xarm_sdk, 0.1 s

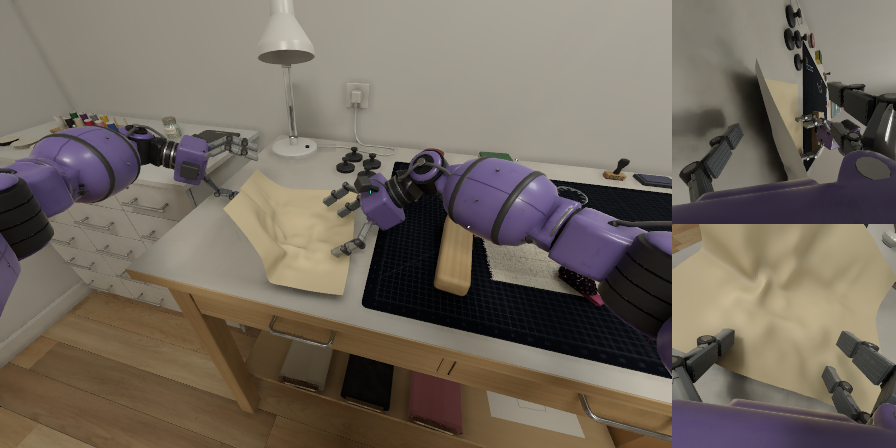R 663 158 19, -13 75 -64, 95 29 15, 128. L 744 404 84, 43 -80 -41, 19 -36 91, 120. Camera 196 23 429, 75 21 -63, 26 -96 0
right.set_servo_cartesian([663.5, 158.2, 18.6, 167.0, -48.6, 116.6])
right.set_gripper_position(850)
left.set_servo_cartesian([743.8, 404.2, 84.2, 114.2, -0.2, 28.3])
left.set_gripper_position(795)

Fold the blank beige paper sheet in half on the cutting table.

right.set_servo_cartesian([663.6, 158.2, 15.2, 166.5, -48.4, 117.1])
left.set_servo_cartesian([752.2, 373.3, 80.2, 114.2, -0.2, 28.3])
left.set_gripper_position(835)
